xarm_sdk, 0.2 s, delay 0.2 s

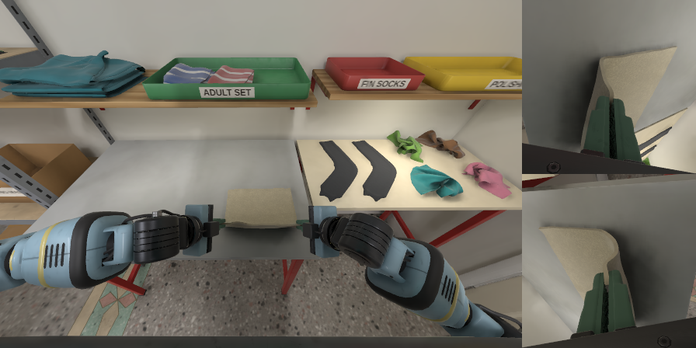R 445 -115 838, 55 32 -77, -82 0 -58, 3. L 448 118 839, 55 -32 -77, 82 0 58, 3. Base. Head 0 46. Camera 199 0 1300, 70 0 -72, 0 -100 0
right.set_servo_cartesian([444.7, -115.4, 838.1, -143.3, 15.4, -78.9])
right.set_gripper_position(21)
left.set_servo_cartesian([447.7, 117.5, 838.9, 143.1, 15.2, 79.1])
left.set_gripper_position(21)
base.move(0.0, 0.0, 0.0)
head.move(0.1, 45.8)

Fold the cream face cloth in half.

right.set_servo_cartesian([475.0, -113.8, 858.8, -151.4, 17.3, -80.6])
right.set_gripper_position(0)
left.set_servo_cartesian([477.3, 118.8, 860.3, 151.1, 16.9, 80.8])
left.set_gripper_position(13)
